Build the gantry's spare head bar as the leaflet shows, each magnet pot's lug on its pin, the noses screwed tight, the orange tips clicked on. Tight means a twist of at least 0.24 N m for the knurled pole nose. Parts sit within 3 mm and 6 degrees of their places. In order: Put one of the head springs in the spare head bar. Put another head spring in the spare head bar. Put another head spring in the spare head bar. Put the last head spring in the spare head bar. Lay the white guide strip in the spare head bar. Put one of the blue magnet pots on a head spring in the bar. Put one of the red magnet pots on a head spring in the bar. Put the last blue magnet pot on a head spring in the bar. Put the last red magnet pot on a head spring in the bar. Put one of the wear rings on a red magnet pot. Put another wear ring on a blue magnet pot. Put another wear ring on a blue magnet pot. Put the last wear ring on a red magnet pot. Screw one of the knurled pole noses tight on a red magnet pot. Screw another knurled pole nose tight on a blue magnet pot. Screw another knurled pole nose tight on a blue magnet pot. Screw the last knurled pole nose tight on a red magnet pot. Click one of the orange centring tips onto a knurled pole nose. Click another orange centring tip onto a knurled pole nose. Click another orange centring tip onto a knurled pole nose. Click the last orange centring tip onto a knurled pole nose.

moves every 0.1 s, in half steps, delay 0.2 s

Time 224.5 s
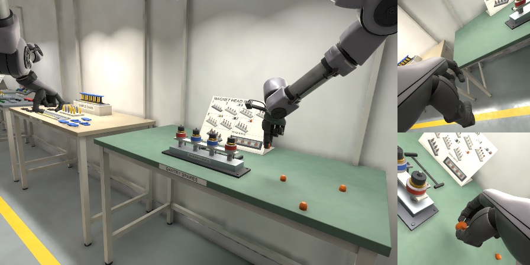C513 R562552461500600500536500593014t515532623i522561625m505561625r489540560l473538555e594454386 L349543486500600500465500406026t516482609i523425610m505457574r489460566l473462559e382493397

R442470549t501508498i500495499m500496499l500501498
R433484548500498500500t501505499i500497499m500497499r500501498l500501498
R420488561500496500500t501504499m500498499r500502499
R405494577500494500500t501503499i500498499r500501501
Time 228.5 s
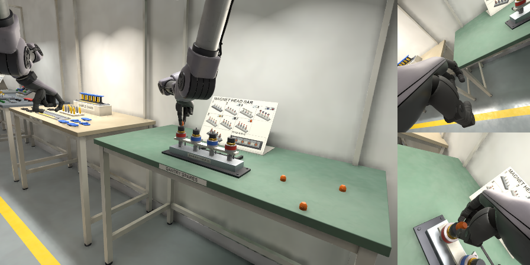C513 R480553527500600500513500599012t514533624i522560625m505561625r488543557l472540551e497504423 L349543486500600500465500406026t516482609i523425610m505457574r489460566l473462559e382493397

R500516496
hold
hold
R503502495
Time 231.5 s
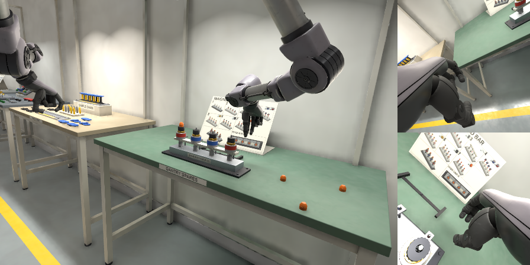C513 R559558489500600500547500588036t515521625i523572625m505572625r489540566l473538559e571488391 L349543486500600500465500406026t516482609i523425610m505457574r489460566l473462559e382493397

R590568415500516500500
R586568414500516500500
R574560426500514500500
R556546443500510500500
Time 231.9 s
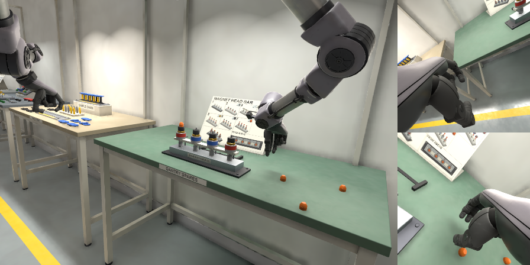C513 R578572472500600500557500582036t515521625i523572625m505572625r489540566l473538559e577481382 L349543486500600500465500406026t516482609i523425610m505457574r489460566l473462559e382493397

R536526466500506500500
R518512483
R505504496
hold
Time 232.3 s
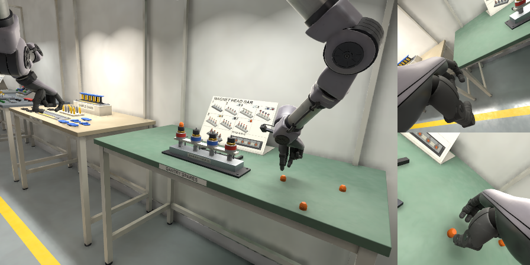C513 R586579463500600500561500579036t515521625i523572625m505572625r489540566l473538559e577480379 L349543486500600500465500406026t516482609i523425610m505457574r489460566l473462559e382493397

hold
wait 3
R499498502
hold
hold
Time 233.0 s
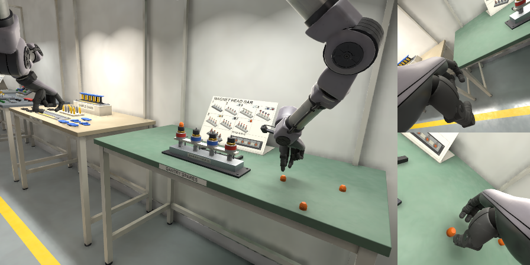C513 R586579463500600500561500579036t515521625i523572625m505572625r489540566l473538559e577481379 L349543486500600500465500406026t516482609i523425610m505457574r489460566l473462559e382493397

R500506500
R498528499
R497550498t500503500i500499500m500499500
R497556498t500506500i500496500m500495500
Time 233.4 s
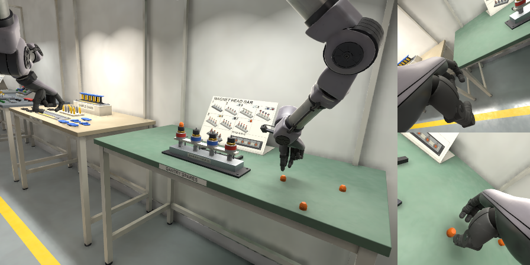C513 R586579463500600500561500579036t515521625i523572625m505572625r489540566l473538559e575483379 L349543486500600500465500406026t516482609i523425610m505457574r489460566l473462559e382493397

R498546499i499492500m500492500
R500526500t500505500i500496500m500496500
Rt500505500i500496500m500495500
Rt500502500m500499500
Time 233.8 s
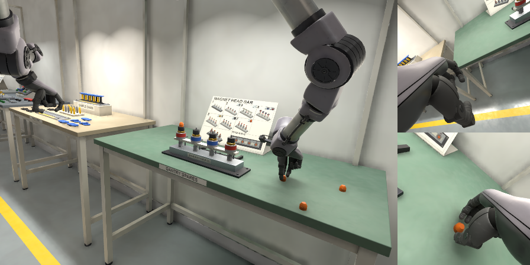C513 R586590463500600500561500579025t515526625i522567625m505566625r489540566l473538559e568490381 L349543486500600500465500406026t516482609i523425610m505457574r489460566l473462559e382493397

Rt501508498i500495499m500496499r500500499l500500499
Rt500501500i500499500m500499500r500500501l500500501
Rt500502500
R499488502t501511497i500495499m500495498r500500499l500500499
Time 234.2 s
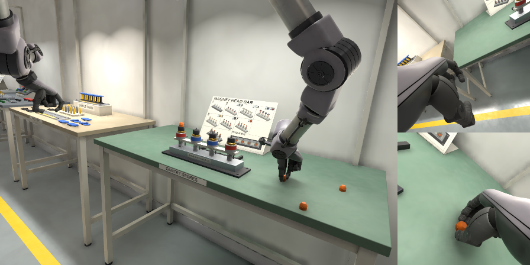C513 R586590463500600500561500579017t515531624i522564625m505563625r489540565l473538559e568490381 L349543486500600500465500406026t516482609i523425610m505457574r489460566l473462559e382493397

R497466505t502521492i499490497m500491496r500500497l500500497
R482444522t502521492i499490497m500490496
R457428546t501517494i499490497r500500497l500500497
R431428570t501515495r500500497
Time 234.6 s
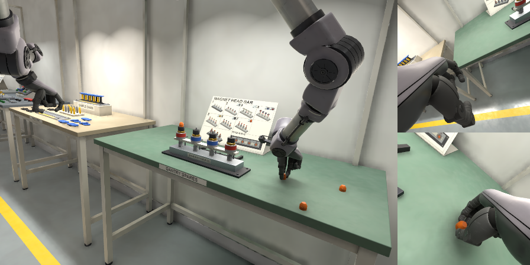C513 R585586464500600500561500579014t516534623i522563625m505563625r489540564l473538558e571486380 L349543486500600500465500406026t516482609i523425610m505457574r489460566l473462559e382493397

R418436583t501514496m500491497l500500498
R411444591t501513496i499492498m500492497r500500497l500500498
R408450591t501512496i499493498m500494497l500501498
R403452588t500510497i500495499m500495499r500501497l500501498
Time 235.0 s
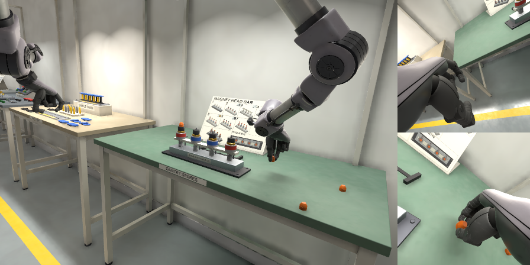C513 R571572478500600500561500579014t515533624i522562625m505562625r489540561l473538555e569490386 L349543486500600500465500406026t516482609i523425610m505457574r489460566l473462559e382493397

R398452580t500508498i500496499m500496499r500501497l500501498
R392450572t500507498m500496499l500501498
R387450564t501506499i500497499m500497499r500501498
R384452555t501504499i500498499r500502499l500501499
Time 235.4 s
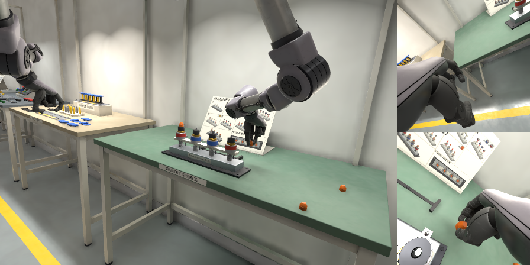C513 R551562495500600500561500579015t515533624i522563625m505563625r488541557l473539552e552501398 L349543486500600500465500406026t516482609i523425610m505457574r489460566l473462559e382493397

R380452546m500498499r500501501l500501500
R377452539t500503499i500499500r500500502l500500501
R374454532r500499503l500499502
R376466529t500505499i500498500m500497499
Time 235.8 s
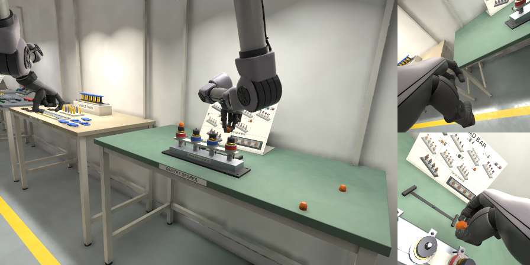C513 R527551506500600500561500579015t515532624i522563625m505563625r488543557l472540551e527509407 L349543486500600501465500406026t516482609i523425610m505457574r489460566l473462559e382493397

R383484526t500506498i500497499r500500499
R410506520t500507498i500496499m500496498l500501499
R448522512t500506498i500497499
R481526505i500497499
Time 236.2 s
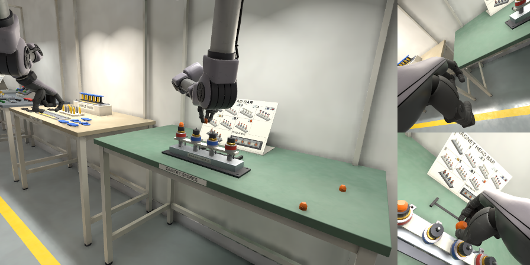C513 R502546512500600500561500579015t515533624i522563625m505563625r488542558l473539553e504508413 L349543486500600500465500406026t516482609i523425610m505457574r489460566l473462559e382493397

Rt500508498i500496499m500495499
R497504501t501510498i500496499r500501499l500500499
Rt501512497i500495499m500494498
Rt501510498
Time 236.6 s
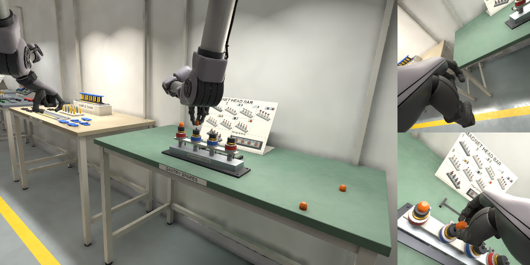C513 R498549513500600500561500579015t515532624i522562625m505562625r488542557l472540552e502508414 L349543486500600500465500406026t516482609i523425610m505457574r489460566l473462559e382493397

R503504499t501506498i500497499m500496498
R503510499t500504499i500498500m500497499r500500501
R500514500t501513496i500494498m500493497r500499502l500500502
R500514500t502525490i499488496m500488494
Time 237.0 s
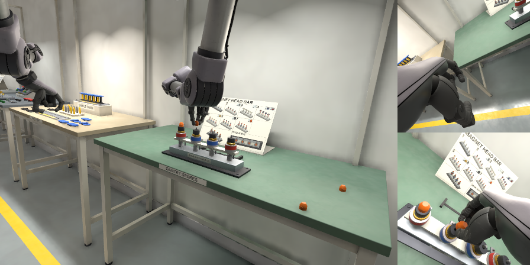C513 R498550513500600500561500579015t515532624i522562625m505562625r488543556l472540551e502508413 L349543486500600500465500406026t516482609i523425610m505457574r489460566l473462559e382493397

R500512500t504534484i499483493m500483491l500500501
R501508498r500500499l500500499
R500508500m500482492
R499512497r500501498
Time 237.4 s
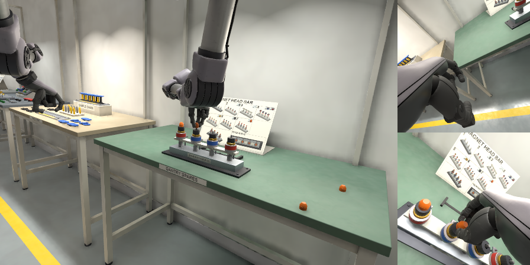C513 R498553513500600500561500579012t515535624i522561625m505562625r488542558l472540553e502508413 L349543486500600500465500406026t516482609i523425610m505457574r489460566l473462559e382493397

R499514497l500501499
R499516497
R499516497
R499516497
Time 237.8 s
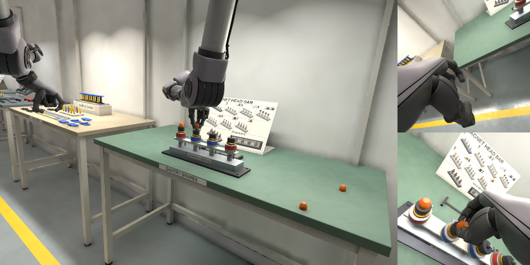C513 R498554513500600500561500579012t515535624i522561625m505562625r488543556l472540551e502508413 L349543486500600500465500406026t516482609i523425610m505457574r489460566l473462559e382493397

R499514497
hold
hold
R501502498
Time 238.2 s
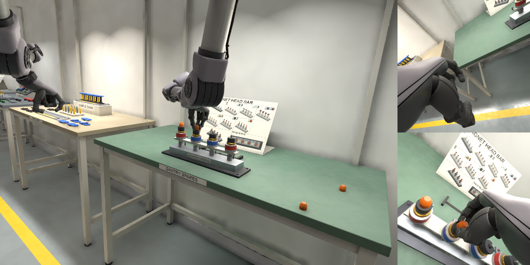C513 R498555513500600500561500579012t515535624i522561624m505562625r488543556l472541551e502508413 L349543486500600500465500406026t516482609i523425610m505457574r489460566l473462559e382493397

R501496498t503525490i499488496m500486494
Rt501509497i500496499m500495498
R501498498t500499500i500500499m500499500
Ri500500499m500500499
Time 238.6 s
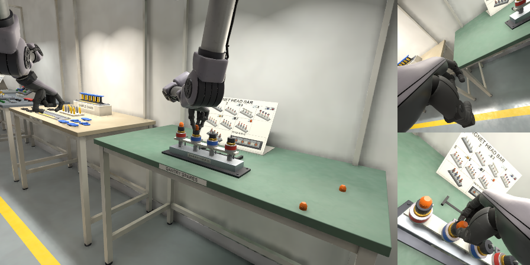C513 R498555513500600500561500579013t515534624i522562625m505562625r488543556l472541551e502508413 L349543486500600500465500406026t516482609i523425610m505457574r489460566l473462559e382493397

Ri500500499m500500499
Rt500500499m500501500
R500500500t500498500i500502500m500502500
Rt500492500i501507501m500507500r500499503l500499502
R500496500t500490501i501509501m500508500r500499505l501498505
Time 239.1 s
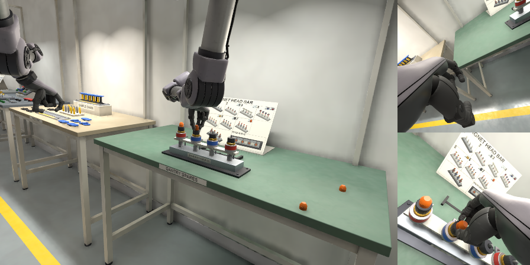C513 R498555513500600500561500579018t515532624i522564624m505565625r488543556l472541551e502508413 L349543486500600500465500406026t516482609i523425610m505457574r489460566l473462559e382493397

R500476500t500493500i501506500m500504500r500499505l501497506
R503454495500502500500t500497500i500501500r500499505l500498505
R518432478500508500500r500499505l500499503
R538428453500518500500t500498500i500501500m500501500r500499504l500500502
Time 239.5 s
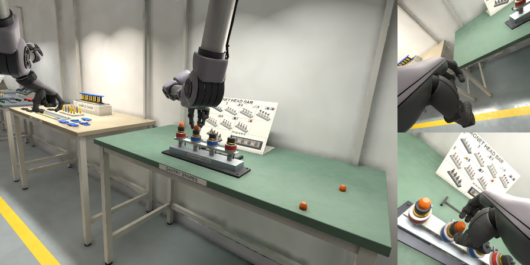C513 R498550512500600500561500579033t515523624i523572625m505571625r488542562l473538557e502508413 L349543486500600500465500406026t516482609i523425610m505457574r489460566l473462559e382493397

R563456426500524500500
R579500408498524499500r500499501l500500501
R587530398498526499500
R588542397498526499500
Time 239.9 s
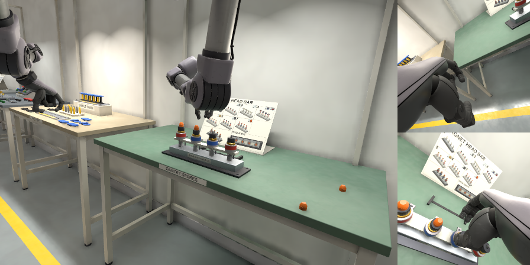C513 R509541499500600501572500569036t515521624i523572625m505572625r489540566l473538559e510510403 L349543486500600500465500406026t516482609i523425610m505457574r489460566l473462559e382493397

R586544400500526500500
R586544400500526500500
R586544400498526499500
R584544399498524499500
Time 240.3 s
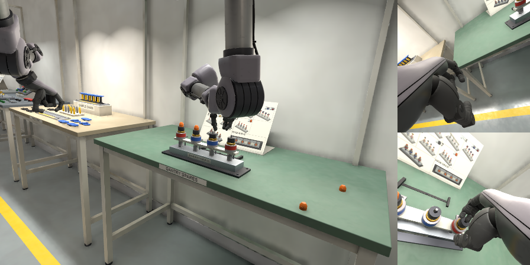C513 R528550478500600501584500555036t515521624i523573625m505572625r489540566l473537559e527509384 L349543486500600500465500406026t516482609i523425610m505457574r489460566l473462559e382493397

R587544398498526499500
R586542400500526500500
R584542402500526500500
R585544397498526499500
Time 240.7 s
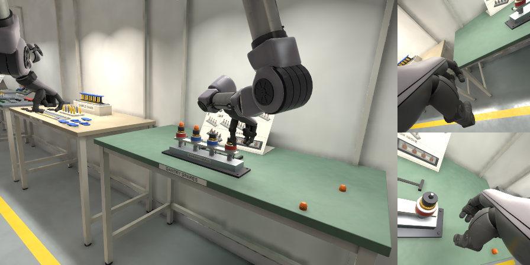C513 R545559458500600500592500539036t515521624i523573625m505572625r489540566l473537559e544501369 L349543486500600500465500406026t516482609i523425610m505457574r489460566l473462559e382493397

R584544399498524499500
R584542402500524500500
R584542402500526500500
R582542402500526500500
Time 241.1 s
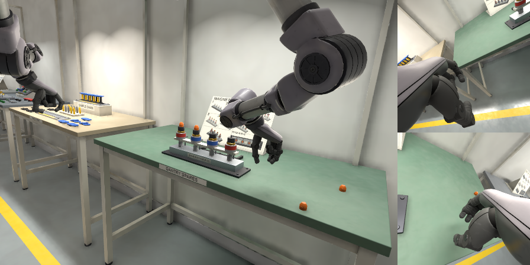C513 R563568437500600500598500522036t515521624i523573625m505572625r489540566l473537559e559488358 L349543486500600500465500406026t516482609i523425610m505457574r489460566l473462559e382493397

R576540408500524500500
R571536417500520500500
R552526438500516500500
R534516460498510499500
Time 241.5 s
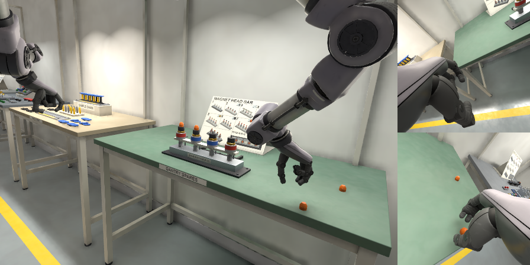C513 R579577418500600501600500505036t515521624i523573625m505572625r489540566l473537559e567478353 L349543486500600500465500406026t516482609i523425610m505457574r489460566l473462559e382493397

R516508482
hold
R500500500
hold
